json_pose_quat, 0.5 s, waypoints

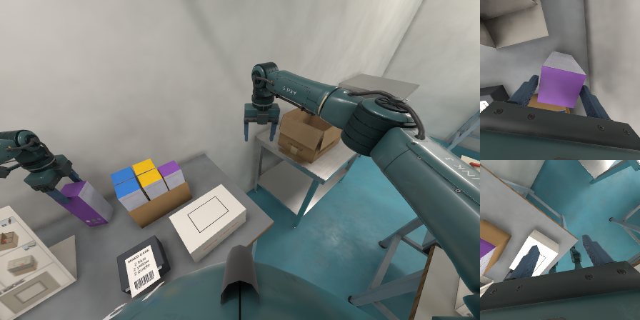R 609 -70 318, 0 0 -100, 1 -100 0, 82. L 464 597 191, 0 0 -100, 97 24 0, 79. Base. Head 0 42. Camera 113 0 651, 74 0 -67, 0 -100 0
{"right": {"position": [0.609, -0.070, 0.318], "rotation": [0.002, -1.000, -0.004, 0.001], "gripper": 0.082}, "left": {"position": [0.464, 0.597, 0.191], "rotation": [0.003, -0.616, -0.788, 0.000], "gripper": 0.079}, "base": [0.000, 0.000, 0.000], "head": [0.000, 0.731]}

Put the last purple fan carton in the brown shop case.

{"left": {"position": [0.468, 0.592, 0.213], "rotation": [0.002, -0.597, -0.802, 0.000], "gripper": 0.066}, "head": [0.002, 0.731]}
